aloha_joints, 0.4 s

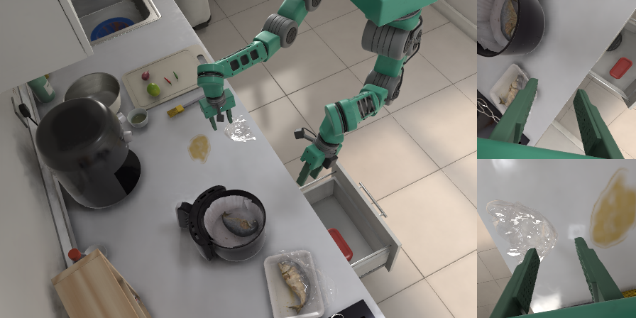R joints -26 -4 61 53 124 143 61, 460 -11 977, 0 0 -100, 100 -1 0, 50. L joints 32 -51 75 103 144 133 30, 356 394 1087, 42 0 -91, -88 -25 -41, 50. Torso joints 359. Base. Camera 726 1039 2280, -16 -56 -82, -89 43 -12
[0.557, -0.884, 1.316, 1.791, 2.518, 2.322, 0.521, 0.48, -0.453, -0.064, 1.068, 0.917, 2.169, 2.488, 1.058, 0.48, 0.359, 0.000, 0.000, 0.000]

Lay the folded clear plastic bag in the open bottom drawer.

[0.556, -0.883, 1.324, 1.786, 2.514, 2.331, 0.518, 0.48, -0.453, -0.076, 1.010, 0.906, 2.282, 2.332, 1.172, 0.48, 0.357, 0.000, 0.000, 0.000]
